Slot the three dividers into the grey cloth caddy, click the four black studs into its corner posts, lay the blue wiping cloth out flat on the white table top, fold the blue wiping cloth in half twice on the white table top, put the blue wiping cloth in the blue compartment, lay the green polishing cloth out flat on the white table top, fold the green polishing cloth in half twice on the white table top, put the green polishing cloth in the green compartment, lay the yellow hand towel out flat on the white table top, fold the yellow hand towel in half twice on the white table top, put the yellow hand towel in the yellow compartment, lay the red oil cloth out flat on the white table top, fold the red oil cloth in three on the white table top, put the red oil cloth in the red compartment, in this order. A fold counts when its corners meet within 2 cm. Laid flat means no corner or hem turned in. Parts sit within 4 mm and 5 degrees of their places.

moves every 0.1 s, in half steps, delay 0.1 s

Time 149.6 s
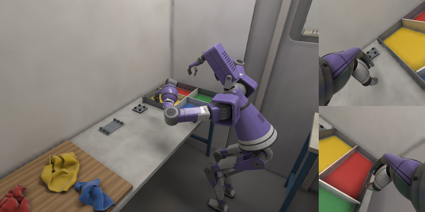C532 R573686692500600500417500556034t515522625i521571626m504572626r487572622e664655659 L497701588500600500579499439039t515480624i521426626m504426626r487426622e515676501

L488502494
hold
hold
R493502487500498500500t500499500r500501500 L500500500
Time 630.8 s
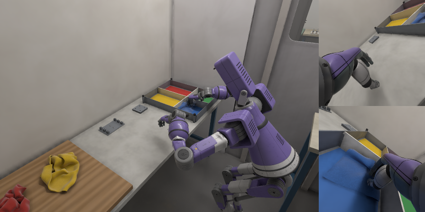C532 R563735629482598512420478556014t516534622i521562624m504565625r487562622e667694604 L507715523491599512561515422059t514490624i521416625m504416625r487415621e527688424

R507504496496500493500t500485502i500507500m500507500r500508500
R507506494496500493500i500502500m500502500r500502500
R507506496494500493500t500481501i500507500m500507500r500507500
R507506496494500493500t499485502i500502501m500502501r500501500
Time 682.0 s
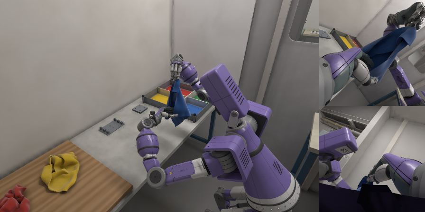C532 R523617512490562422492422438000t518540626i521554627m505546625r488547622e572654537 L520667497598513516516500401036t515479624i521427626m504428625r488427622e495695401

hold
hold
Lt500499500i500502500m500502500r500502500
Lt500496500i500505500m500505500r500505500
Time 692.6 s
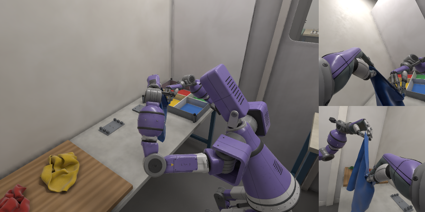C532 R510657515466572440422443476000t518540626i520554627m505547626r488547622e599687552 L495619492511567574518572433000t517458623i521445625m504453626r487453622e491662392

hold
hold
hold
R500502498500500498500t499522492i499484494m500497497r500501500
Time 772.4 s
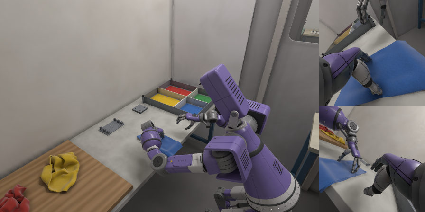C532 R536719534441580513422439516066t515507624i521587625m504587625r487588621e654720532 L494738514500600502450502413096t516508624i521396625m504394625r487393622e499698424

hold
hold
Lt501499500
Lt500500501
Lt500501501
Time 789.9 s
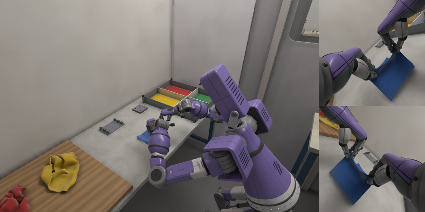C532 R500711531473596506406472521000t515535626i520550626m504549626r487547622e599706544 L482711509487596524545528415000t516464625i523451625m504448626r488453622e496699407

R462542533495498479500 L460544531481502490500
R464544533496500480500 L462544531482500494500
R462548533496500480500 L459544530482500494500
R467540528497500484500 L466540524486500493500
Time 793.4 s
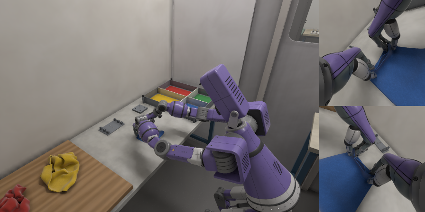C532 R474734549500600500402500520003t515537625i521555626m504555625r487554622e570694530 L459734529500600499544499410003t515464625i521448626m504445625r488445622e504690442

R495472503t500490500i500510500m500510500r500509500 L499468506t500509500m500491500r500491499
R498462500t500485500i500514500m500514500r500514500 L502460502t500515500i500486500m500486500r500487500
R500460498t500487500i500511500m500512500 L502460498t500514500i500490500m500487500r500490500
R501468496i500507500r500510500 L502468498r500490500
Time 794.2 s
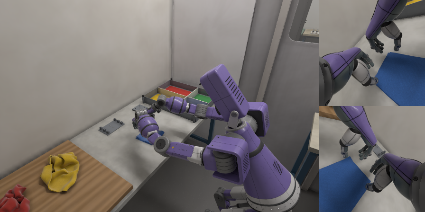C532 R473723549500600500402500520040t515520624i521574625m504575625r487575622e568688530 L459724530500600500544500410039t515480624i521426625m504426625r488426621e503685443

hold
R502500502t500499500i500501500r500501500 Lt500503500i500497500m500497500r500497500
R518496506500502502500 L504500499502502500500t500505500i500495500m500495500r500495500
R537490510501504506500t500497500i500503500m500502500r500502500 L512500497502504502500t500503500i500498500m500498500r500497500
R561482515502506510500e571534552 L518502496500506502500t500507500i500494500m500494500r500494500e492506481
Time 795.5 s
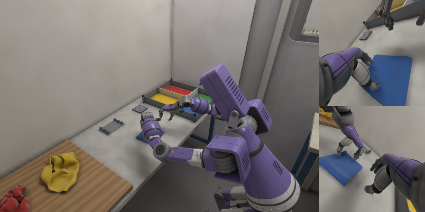C532 R507715551474596510409472532053t515513624i521581625m504581625r487582622e608704548 L473729532499600501528502404067t515494624i521412625m504412625r488412621e502692438

R560512458510508525500 L511520504t500510500i500490500m500489500r500489500
R562514455510508526500t500497500i500503500m500503500r500503500e587532485 L505522503t501515499i500488500m500485500r500485500
R560514456510506526500 L502520502t501513499i500491500m500487500r500490500
R560512456510506526500t500496500i500503500m500503500r500503500 L500520500i500493499r500493500
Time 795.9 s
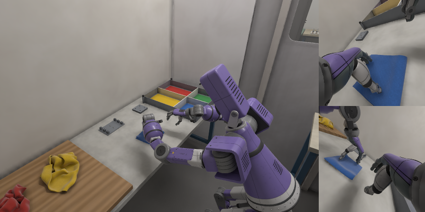C532 R520717542457588520419453534059t515510624i521584625m504584625r487585622e626712545 L475733533500600501526501404093t515507624i521400625m504399626r487398622e503694439

R556510459510508525500t500498500m500501500r500501500 L498518498i500496499
R547508465509506521500t500498500i500502500m500502500r500502500 L498516498
R534508476507504515500 L498512500
R518506488
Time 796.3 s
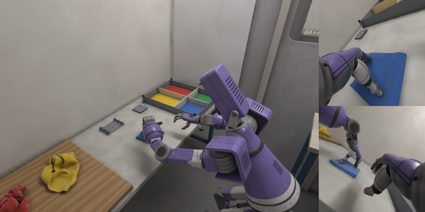C532 R531718534443578527430437534064t515507624i521586625m504586625r487587622e642719538 L475737533500600501526501404096t516512623i521395624m504394625r487393622e504696439

R505502495
hold
hold
L500504498
L505504495498502500500
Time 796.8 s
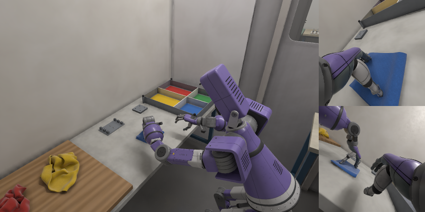C532 R533718533442577529431436533065t515507624i521587625m504587625r487587622e645720536 L475737533500600502526502404096t516512623i521395624m504394625r487393622e504696439

L513504487
L526504480
L537504473498502498500
L544504468498504498500m501502500
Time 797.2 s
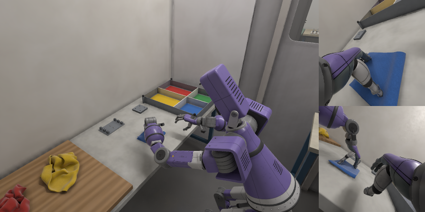C532 R532718533442577528431436533065t515507624i521587625m504587625r487587622e645720536 L479737530499600502525502403096t515512623i521395624m503392625r487393622e503698435

L547504463498504498500e490516453
L545504461498504498500
L545504461500504498500m501502501
L545502463500504498500m501503501
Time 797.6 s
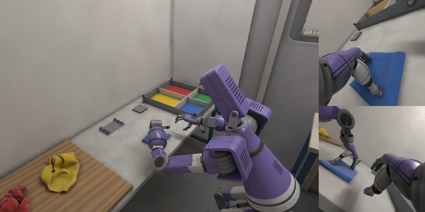C532 R532718533442577528431436533065t515507624i521587625m504587625r487587622e645720536 L488737522499600502522502403096t515512623i521395624m504392625r487393622e501702426

L545500463498504498500
L546500465498504498500m500503501
L547502465498504498500
L547502465498506498500
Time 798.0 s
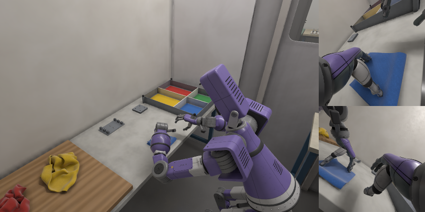C532 R532718533442577528431436533065t515507624i521587625m504587625r487587622e645720536 L498737515499600502520502402096t515512623i521395624m505394625r487393622e501705418

L546504465
L540504469498504498500
L533502474e498500480
L523502483
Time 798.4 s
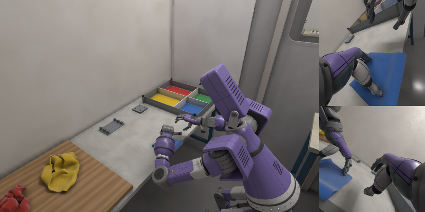C532 R533718533442577528431436533065t515507624i521587625m504587625r487587622e645720536 L507737508499600502517502401096t515512623i521395624m504394625r487393622e501708411

Lm500502500
hold
L500502500
hold
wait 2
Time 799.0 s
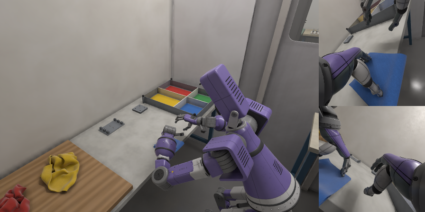C532 R533718533442577529431436533065t515507624i521587625m504587625r487587622e645720536 L510737506500600501517501401096t515512623i521395624m504394625r487393622e501707410

hold
Lm500501501
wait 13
Lm500501500
hold
hold
hold
hold
hold
hold
hold
hold
hold
hold
L498492500
L498478502
R500500498 L498462500
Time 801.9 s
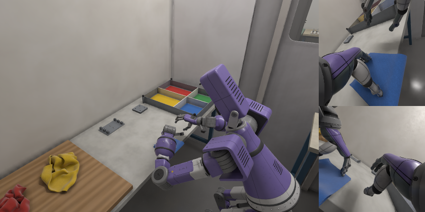C532 R532718533442577529431436533065t515507624i521587625m504587625r487587622e645720536 L509736506500600501517501401096t515512623i521395624m504394625r487393622e501707410

R499500494 L497452495502500502500t500498501i500502501m500502500r500502500
R496500493 L490456484511492504500
R496500493 L484468475520482506500t500495502m500502500r500502500
R496500491500498500500 L479476470524478507500t500494502i500502501m500499500r500503500
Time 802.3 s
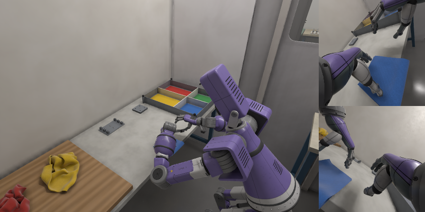C532 R532718532442577528431436533065t515507624i521587625m504587625r487587622e644721535 L508727504498600506521507402096t515511624i521396625m504396625r487395622e499704409

R493500489 L476478466524478507500t500490502i500504501m500501500r500506500
R491502488 L478480468524478507500t500497500i500505500m500505500r500504500
R489502486500498500500 L483484471525478509500t500498500i500502500m500505500r500505500
R488502482500498502500 L490490475525480511500i500498499m500505500
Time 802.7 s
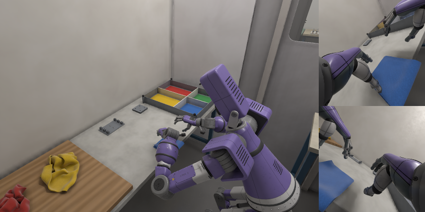C532 R530719529442577528431436533065t515507624i521587625m504587625r487587622e642723534 L503722498490597524536526410087t515504625i521404627m504399625r488400622e500707396

R487504478501496504500t500499500i500501500m500501500r500501500e488512492 L494494481525482511500i500499498m500505500r500504500
R487504476503496505500 L498498482525484513500i500501498m500505500
R484504475504496509500t500498500i500502500m500502500r500501500 L503500485526486517500i500504498m500505500r500504500e529526463
R484504473502494510500 L508502488527488519500i500496500m500501500
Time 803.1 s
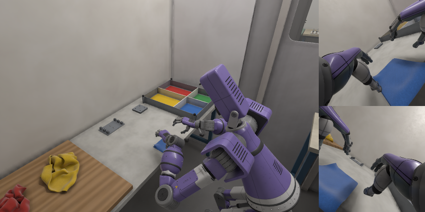C532 R527719524439574527432433530066t514506624i521587625m504588625r487588622e640726532 L501720494477589540544546423082t515503625i521406626m504405625r488405622e505712387

R483506471502494510500r500501500 L510504490526488517500t500493501i500500501m500504500r500504500
R483506471504496509500 L512506491526488517500t500498500i500503500m500503500r500502500
R487506470504496509500r500501500 L514508491526488517500t500496499i500505499m500504500r500503500
R493508469505496511500 L519512485527488519500t499501499i500500499
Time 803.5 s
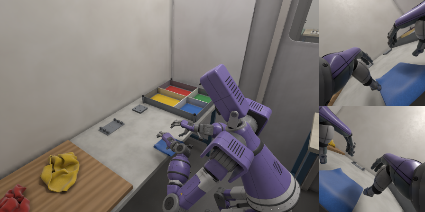C532 R523720518432569527436427525069t514505624i521589625m504589625r487589622e638730527 L503720492462575554543566438076t516500626i521408626m504409625r488409622e514720380

R503514469505496515500 L524516480527490519500t499499499i500502499r500501500
R523526464509498523500e554522439 L537526471527494519500t500497500
R542536460510500528500 L547534465527498521500i500502500m500501500e590526445
R549532460510500528500e583522383 L548532467523500520500t500499500i500501500m500501500
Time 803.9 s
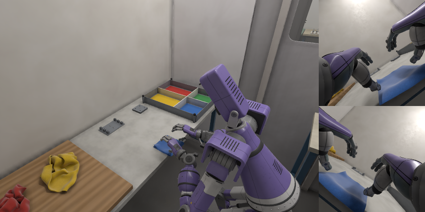C532 R526724511423557529447418520069t514505624i521589625m504589625r487589622e644735517 L509724487450558564536582455072t515498625i521410625m504411625r488410622e530729372

R546530469509500523500 L541530472520500516500t500498500i500502500
R540532477508500519500e554498422 L534530476517500513500t500500499i500501500m500499500
R531544481508500517500 L529542481513500511500t500499500m500499500
R519556483505500513500 L522554487510500510500i500499500
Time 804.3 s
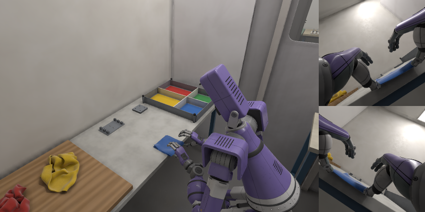C532 R535730504415542532461409514069t514505624i521589625m504589625r487589622e659737496 L518730481444542572526591467069t515496624i521412625m504411625r488410622e545731364

R505560493502500510500 L508560498508500507500
R491558506 L491560506
R477538515 L477542517
R467518520 L471522525
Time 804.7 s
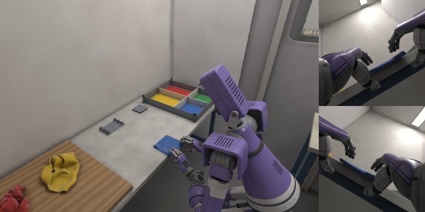C532 R535743504413536533466407513069t514505624i521589625m504589625r487589622e659736500 L518742482442536573522593472070t515496625i521411625m504410625r488410622e547733365

R469504519 L473508525
R476500513 L481502517
R487498507 L490498508
hold
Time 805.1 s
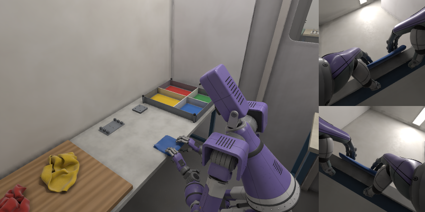C532 R529744507413536533466407513069t514505624i521589625m504589625r487589622e653739501 L513744486442536573522593472070t515496625i521411625m504410625r488410622e545735370

hold
hold
Rt501504500i500496500m500498500r500498500 L502498500t500499500i500503500m500502500r500502500
R502498498m500499500r500493500 L503496497t500493500i500507500m500507500r500507500
R503494497t501509500i500494500m500498500 L503492495t500489500i500512500m500512500r500512500
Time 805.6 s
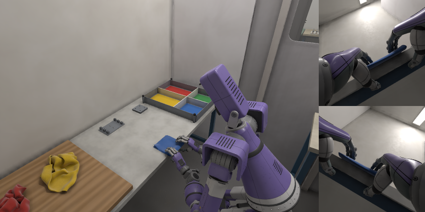C532 R529743507413536533466407513066t515507624i521587625m504588625r487588622e653739501 L513744486442536573522593471068t515495625i521412625m504411625r488411622e545735370

R505490497t500505500i500495500m500496500r500497500 L503490493t500489500i500513500m500512500r500512500
R507490496t500508500i500491500m500490500r500494500 L505490493t500490500i500512500m500512500r500512500
R507492496t500511500i500488500m500488500r500490500 L507492492t500490500i500512500m500512500r500512500
R507492496t500511500i500488500m500488500r500488500 L507492494t500490500i500511500m500512500r500512500
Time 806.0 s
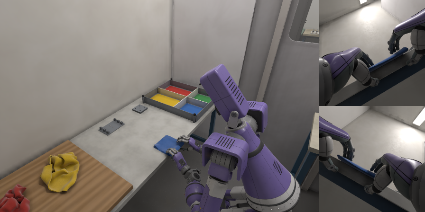C532 R530741507413536533466407513050t515515624i521578625m504581625r487581622e654738501 L514742485443537573523593471040t515482625i521428625m504426626r488426622e545734368

R505490497t500503500i500496500m500495500r500495500 L505490495t500497500i500505500m500506500r500505500
R505492497t500502500i500496500m500495500r500495500 L503492495t500496500i500505500m500506500r500506500
R504494499t500502500i500497500m500495500r500495500 L503496497t500495500i500505500m500506500r500505500
Lr500506500
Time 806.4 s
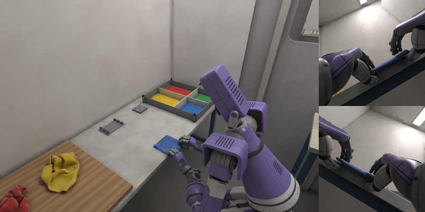C532 R532740506413536533466407513034t515522624i521570625m504572625r487571622e655738500 L515740484442536573522593471024t515475625i521436625m504436626r488436622e545733367

Rt500504500i500497500m500495500r500495500 Lt500494500i500505500m500506500r500506500
Rt500504500i500497500m500495500r500495500 Lt500494500i500505500m500506500r500506500
Ri500497500m500495500r500495500 Lt500494500i500505500m500506500r500506500
Rt500504500i500496500m500495500r500494500 L500498500t500494500i500505500m500506500r500506500
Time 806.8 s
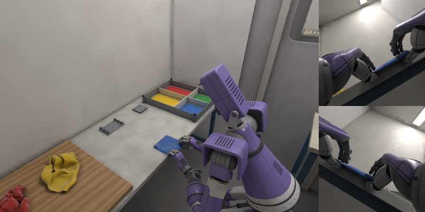C532 R532739506413536533466407513024t516526624i521565625m504565625r487564622e656738500 L515740484442536573522593471010t515468625i521443626m504444626r488444622e546733367

R500498500t499504500m500495500r500494500 Lt500493499i500506500m500507499r500506500
R500496500t499504500i500496500m500495500r500494500 L500496498t500492499i500507499m500507499r500506500
R500496500t500504500i500496500m500495500r500494500 Lt500493499i500508498m500507498r500505499
Rt500504500i500496500m500495500r500494500 L498500500t500493498i500506498m500505498
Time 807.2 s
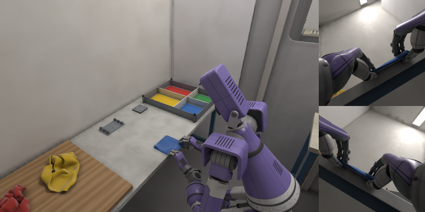C532 R532739506413536533466407513015t515531624i521561625m504559625r487557622e656738500 L515739483442536573522593471004t515466626i521446627m504447627r488451622e546733367

Rt500504500i500496500m500495500r500494500 Lt500487496i499509497m501506497
Rt500504500i500496500m500495500r500494500 Lt501481494i499512496m501508496
Rt500505500i500496500m500495500r501494500 L500500500t501481494
Rt500505500i500495500m500494499
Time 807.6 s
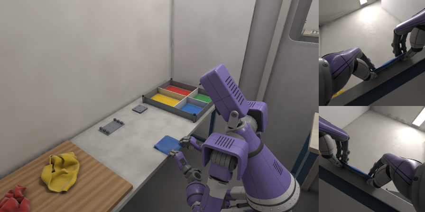C532 R532739506413536533466407513007t515534625i521557625m504555626r487550622e656738500 L515739483442536573522593471003t516465625i522447626m504448627r487453621e546733367

R502500500t500507500i500495500m500493499 Li498511496
Rt500503500i500494500m501493499r500498499
Rt500503499i500493499m501497499
Rt500506498m501495497
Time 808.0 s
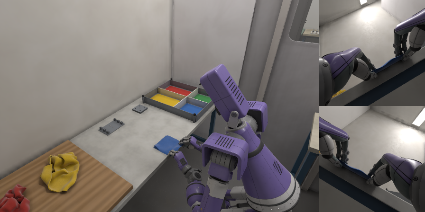C532 R532739506413536533466407513005t515533626i522554627m504552628r487549623e656738500 L515739483442536573522593471003t516465626i521447626m504448627r487452621e546733367

Rt500514497i499495498m500494497
Rt501519495i499493497m500493497
Rt501522493i499492496m501492496
R498500500t501522493m501491496
R495496503499500496500i499492497 L497494503498500498500
